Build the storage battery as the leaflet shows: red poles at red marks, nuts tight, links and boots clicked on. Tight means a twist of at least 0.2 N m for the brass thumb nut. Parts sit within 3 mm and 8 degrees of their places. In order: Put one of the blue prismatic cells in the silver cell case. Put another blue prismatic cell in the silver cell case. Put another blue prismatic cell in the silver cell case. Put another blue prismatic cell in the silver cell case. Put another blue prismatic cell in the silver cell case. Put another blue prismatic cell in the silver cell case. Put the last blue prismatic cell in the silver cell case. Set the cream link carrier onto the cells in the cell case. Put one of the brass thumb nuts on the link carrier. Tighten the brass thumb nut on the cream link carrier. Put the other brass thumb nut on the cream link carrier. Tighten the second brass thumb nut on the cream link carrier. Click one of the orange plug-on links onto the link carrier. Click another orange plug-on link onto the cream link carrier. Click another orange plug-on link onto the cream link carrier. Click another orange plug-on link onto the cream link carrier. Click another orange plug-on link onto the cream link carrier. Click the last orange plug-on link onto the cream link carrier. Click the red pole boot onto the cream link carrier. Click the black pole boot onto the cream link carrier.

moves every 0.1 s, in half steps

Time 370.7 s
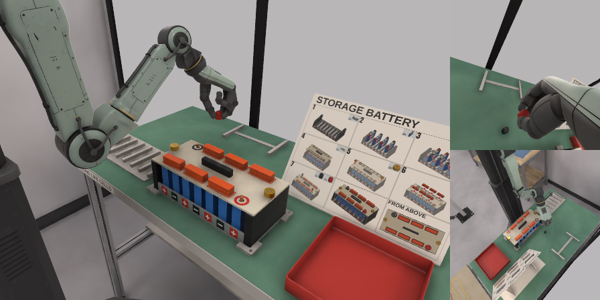C530 R496595472502600501593498537009t520544647i531572649m507572649r487552568e418588408

R535500408501492498500
R528500405501494498500
R524498403
R522500404
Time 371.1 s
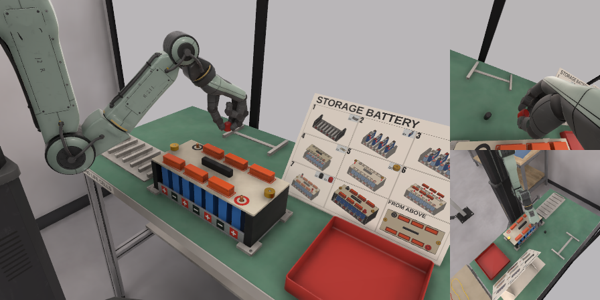C530 R504595449503600503591496541009t520544647i531572649m507572649r487552568e412588403

R519500405499502497500
R513500405498504499500t501523491i497486495r500500499
R511500404498504499500
R511500404498504499500
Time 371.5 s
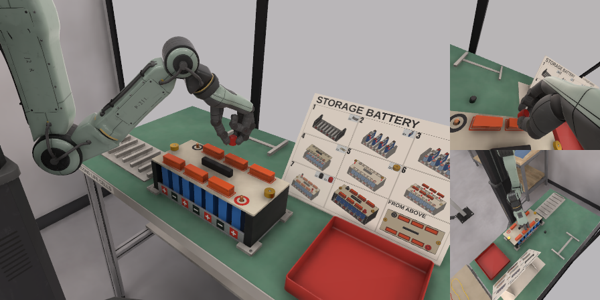C530 R507595427504600503592495540009t520544647i531572649m507572649r487552567e408588402

R511502404498506499500
R512502402
R513504400498504499500
R514508401498506499500
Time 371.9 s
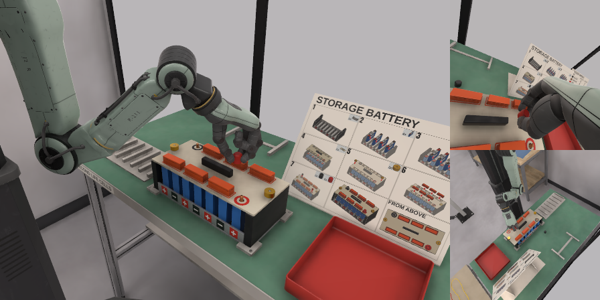C530 R509595405505600503593494537009t520544647i531572649m507572649r487552567e410588403

R513520400
R512532407497504501500
R508536440
R503532475
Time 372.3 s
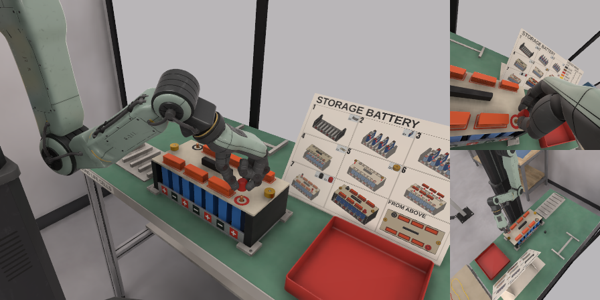C530 R511601389505600503594494535009t520544647i531572649m507572649r487552567e413588402

R501520494
hold
hold
hold
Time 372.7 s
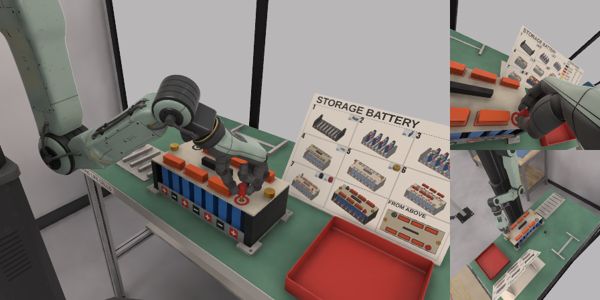C530 R511604388505600502594495534009t520544647i531572649m507572649r487552567e412588402

R499504502500502500500
R498508504
R498510504
R499512502t500523491i497485495
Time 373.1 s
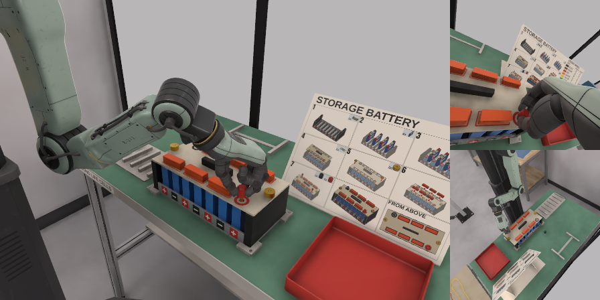C530 R511605388505600502594495534009t520544647i531572649m507572649r487552567e411588403

R500514500501500498500
R501516498
R499516497
R498514499
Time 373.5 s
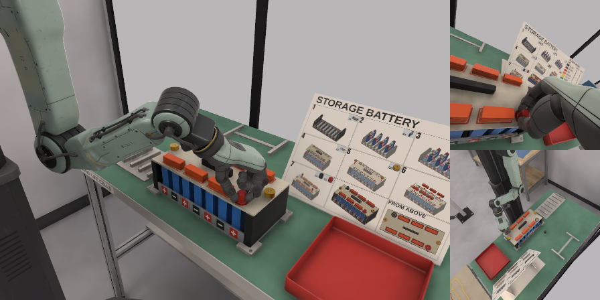C530 R511609388506600502594494534009t519543647i531571649m507572649r487552567e409588404

R500514500
R500516500
R498516499
hold
Rt504525489i498488495m500487494
hold
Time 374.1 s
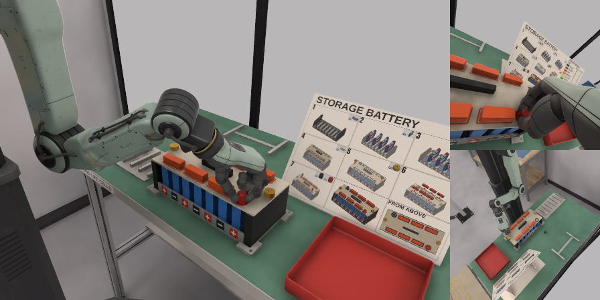C530 R511609388506600502594493534009t519544646i531572649m507573648r487552567e408588404

Rt504522491i498489496m500489495
R500510500t502514495i498492497m500492497
R500504500t501507498i498496499m500495499
R500502500t500504499i498497499m500497499
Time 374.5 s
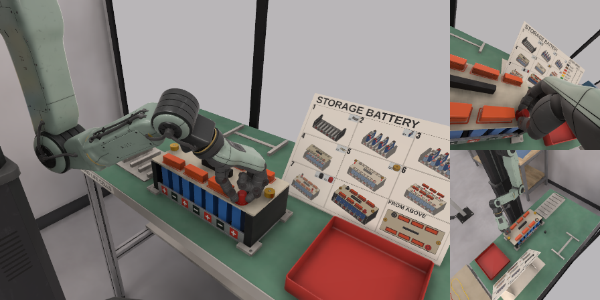C530 R511609388506600502594493534011t520543647i531573649m507573649r487552567e409588404

R500498500t500502500i499499500m500498500
R498494499t500501500i499499500m501499500
R498492499t500499500i499500500m501499500r500499502
R500488500r500499503
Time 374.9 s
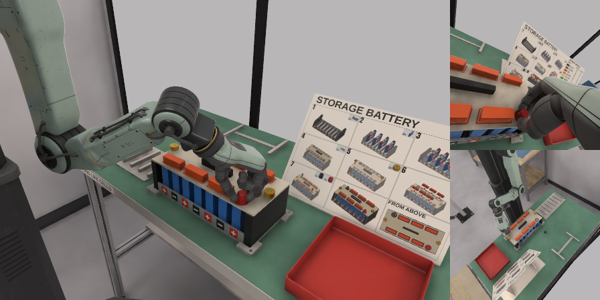C530 R511608388506600502594494534015t519541647i531575650m508575650r487551568e409588404

R500486500t500498501i500499500m500499500r500499504
R498490499r500499504
Rm500499499r500499504
Rt500499500i500499499m500499499r500499503
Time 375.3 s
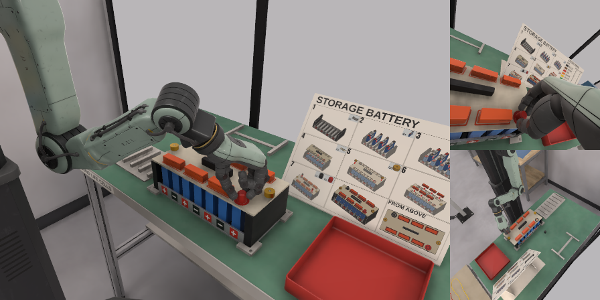C530 R511606388506600502594494534017t519539648i531575650m508575650r487550573e410588403

Rr500499503
hold
Rt500499500r500500502
hold
Rr500500501
hold
R499498502
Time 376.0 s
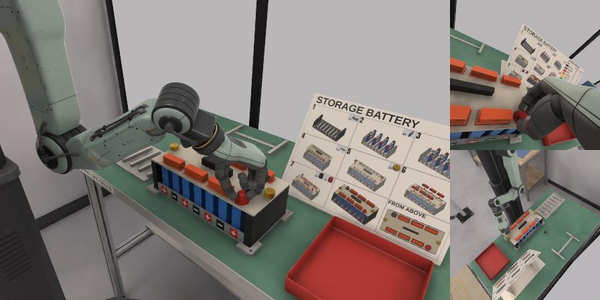C530 R511607388506600502594494534018t519538648i531576650m508575650r487549577e410588403

R499496502t500499500i499500500m500500499r500500501
R498492499t500497500i499502500m500502500r500500502
R498484499t500495500i500504500m500504500r500500503
R500476500i500504500
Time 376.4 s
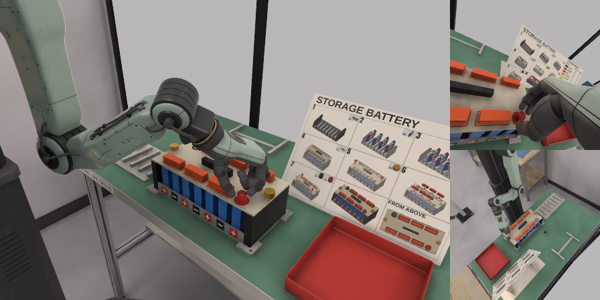C530 R511604388506600502594494534025t519534648i531578650m508578650r487549579e410588403

R502470501
R500470500m500501500
R500480500
R500492500
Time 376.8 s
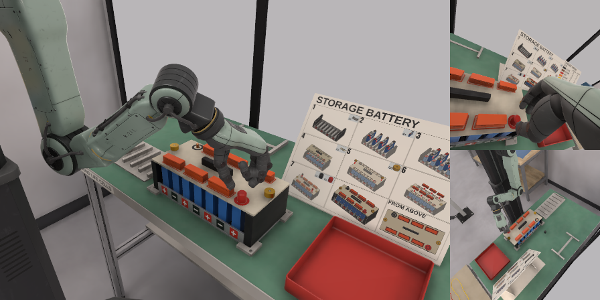C530 R511599388506600502594494534028t519533648i531580650m508580650r487549580e413588402

hold
hold
R500500504
R497500516499504502500
R494500532499510502500t501498500i500501500m500501500
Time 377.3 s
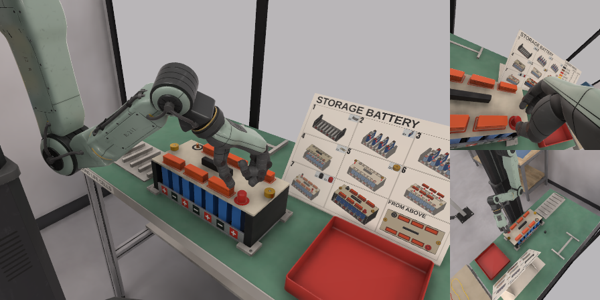C530 R511599390505600502594494532028t519533648i531580650m508580650r487549580e413588402

R491498553500516500500
R490500570500520500500
R488500574500520500500i500501500m500501500
R488500569500518500500
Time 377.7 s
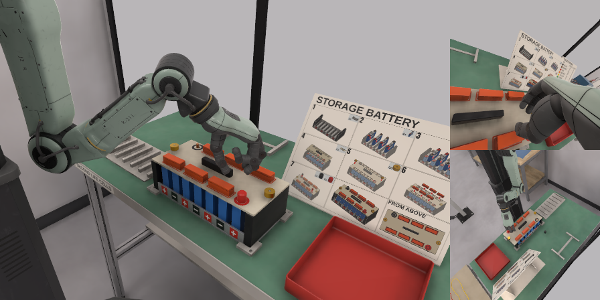C530 R509598404505600501598495519031t520531648i531581650m508581650r487549580e405588404

R490500566502518501500
R490498566502518501500t500498500i500501500m500501500
R490500566501518503500
R490500566501518503500m500501500
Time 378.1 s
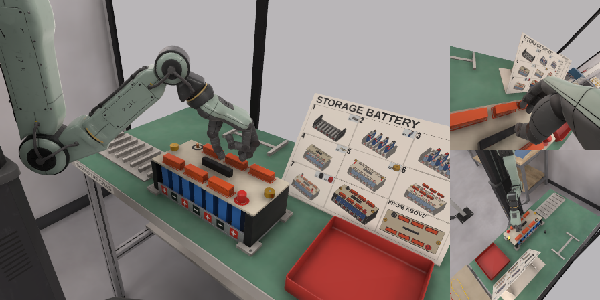C530 R507598416504600500600496506033t520530648i531582650m508582650r487549580e402588401

R489500568500518500500
R489500568500518500500i500501500m500501500
R490498570501520503500
R490498575503522503500
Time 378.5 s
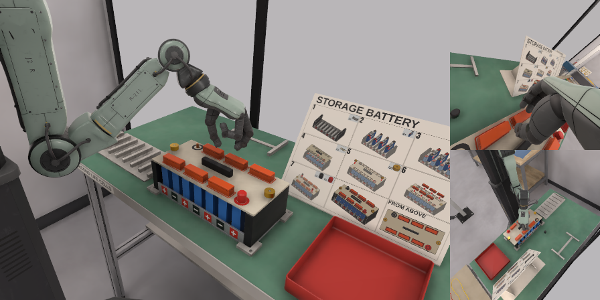C530 R504598431503600499600497491034t520529648i531583650m508583650r487549580e407588400

R489502576501522503500t500499501i500501500m500501500
R489510583501522503500
R489516592501524503500
R487536591501524503500t500499500m500501500
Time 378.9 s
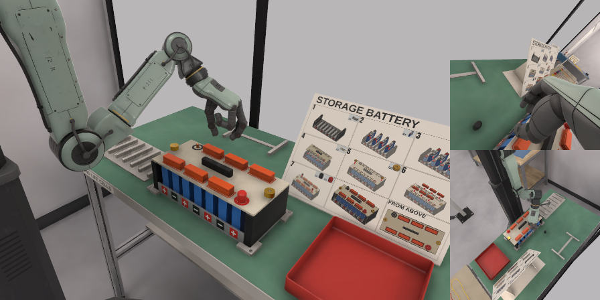C530 R502600449502600499596498473036t519528649i531584650m508584650r487549580e416588407

R486568584503522503500
R489590559503516503500
R495598531502508501500
R498584510502504501500
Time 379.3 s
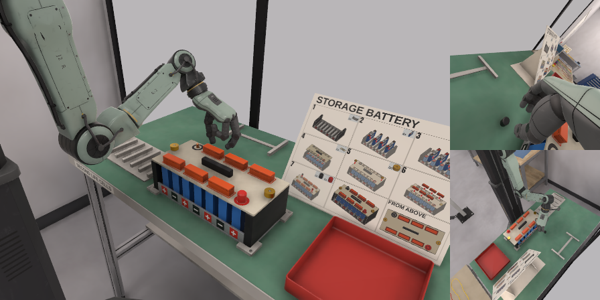C530 R499619465501600499591499458038t519528649i531584650m508585650r487549580e418588411

R499556502
R500530500
R501512498
hold
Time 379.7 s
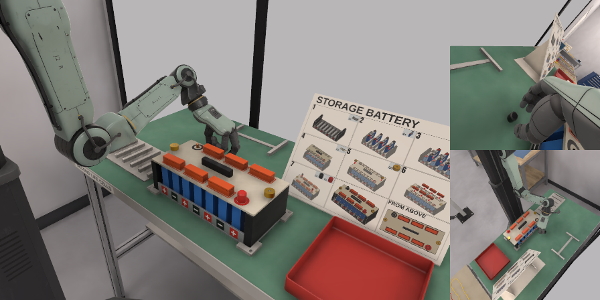C530 R499627466500600500591500458038t519528649i531584650m508585650r487549580e417588409

hold
R499502502
R504514511
R508528517t500503500i500499500m500498500
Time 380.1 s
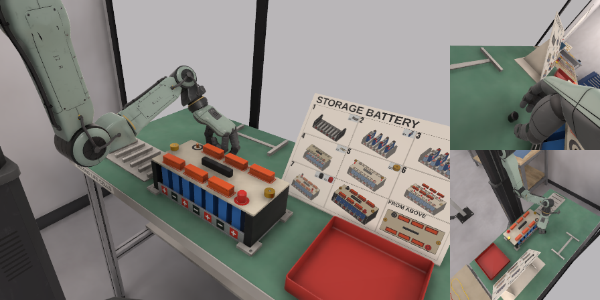C530 R499627466500600500591500458038t519528649i531584650m508585650r487549580e417588410

R506534516500498500500t500504499
R502534510t501511498i500496499m500495498r500500497
R500522504501500498500t500502500i500498500m500497500r500499500
Rt500503500i500495500m500495500
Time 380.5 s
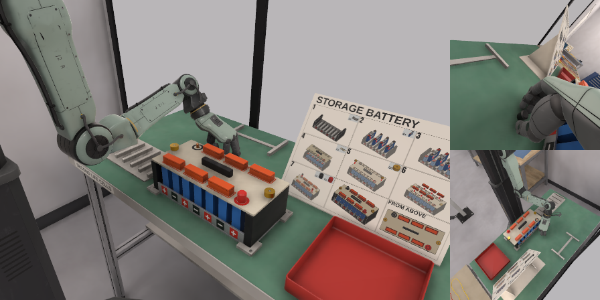C530 R500635469500600500591500458027t520535648i531581649m508581649r487549578e418588411

R500500500t499504501i500493501m500493501
Rt500509500i500490500m500491500
Rt500508500i500495500m500495500
Rt500499500i500495500m500499500
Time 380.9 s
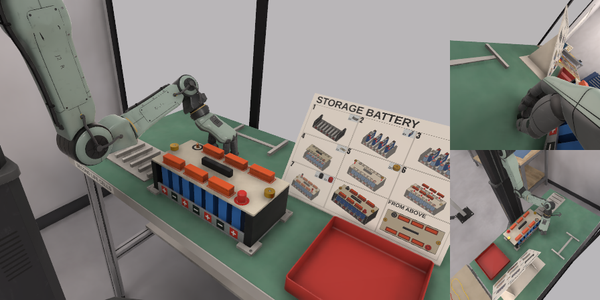C530 R500635469501600500591499458015t520539649i531573650m508573650r487548580e418588411

Rt501508498i499496499m500495498r500501499
R500496500t502520493i498490496m499490495r500500497
R500488500t504532487i498486494m499485493r500500496
R500478500i498485494
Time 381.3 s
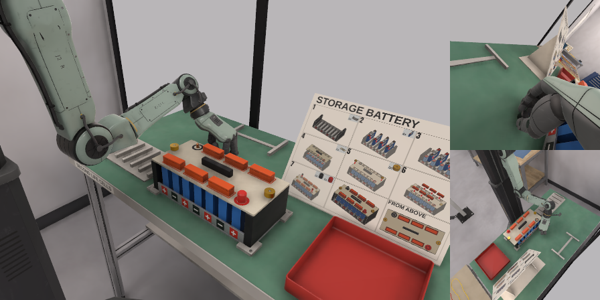C530 R500634469501600500591499458012t520540648i530572650m508572649r487548578e418588411

R501470498m499485494r500500496
R501464498t501528488m499485493
R500466500i497485494r500500497
R500472500r500501497
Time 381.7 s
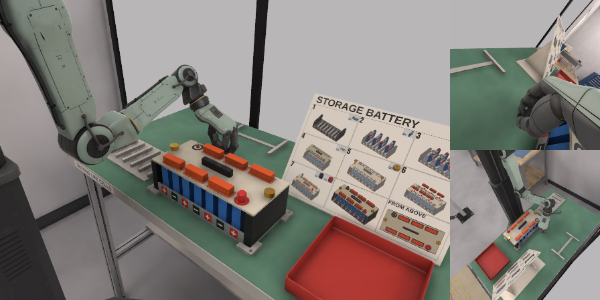C530 R500626469501600500591499458009t522543647i532571649m507571649r487548573e419588411

hold
R500496500r500501497
hold
Rt500527489r500501498
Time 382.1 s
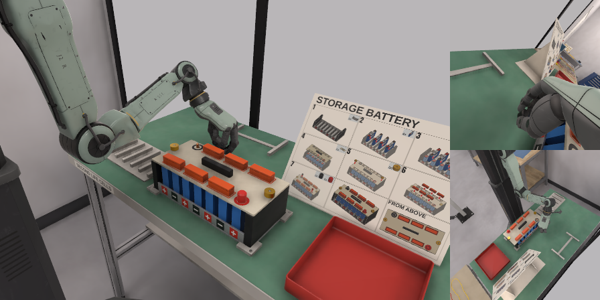C530 R500624469501600500591499458009t522543647i532571649m507571649r487549569e419588412

R500498500
R500482500r500502499
R500462500500496500500
R494432493500480500500
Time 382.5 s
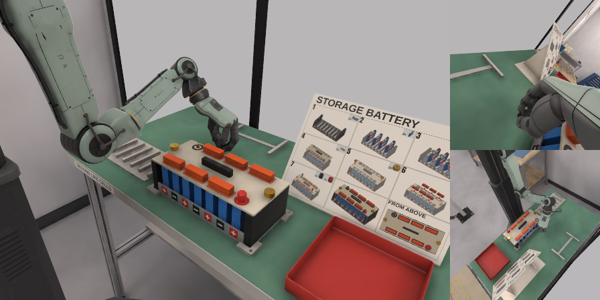C530 R500621469501600500591499459009t522543648i532571649m507571649r487551568e419588413

R487412485500466500500
R481420480500450500500
R477440474499438497500t499527489
R475462473499432497500
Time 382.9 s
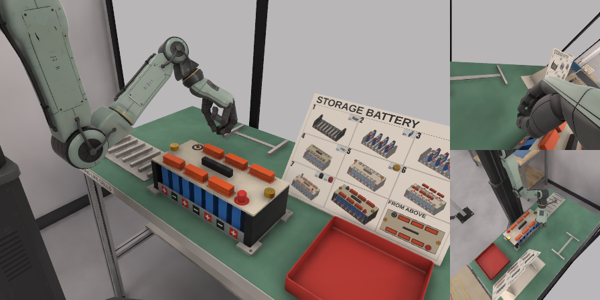C530 R497605466501600500599499489009t522543648i532571649m507571649r487552568e415588406

R475478473501432498500
R475488473501434498500
R476494476501436498500
R478498477501438498500
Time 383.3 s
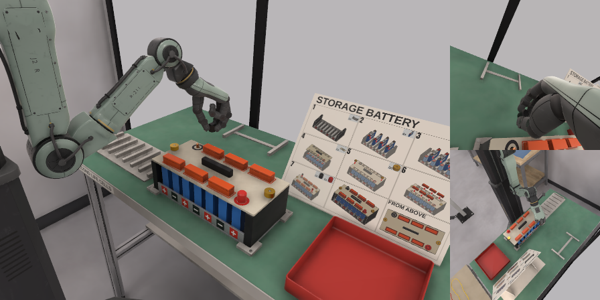C530 R491600460503600501589497545009t521543648i532571649m507571649r487552568e405588398

R478500477503440499500
R476502476502438501500
R477504474500436500500t498527489i496485495
R479508475500436500500
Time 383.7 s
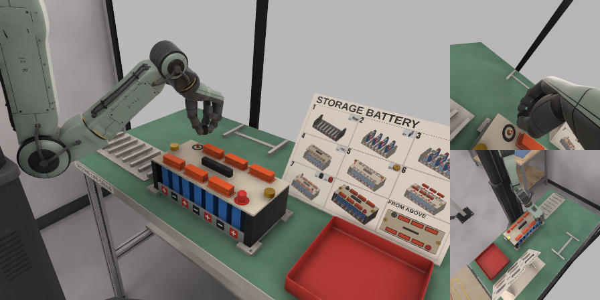C530 R485600455503600504557495582009t521543648i532571649m507571649r487552568e401588398

R479510475502436501500
R481514478502446501500
R487518485499462502500
R493514492499478502500
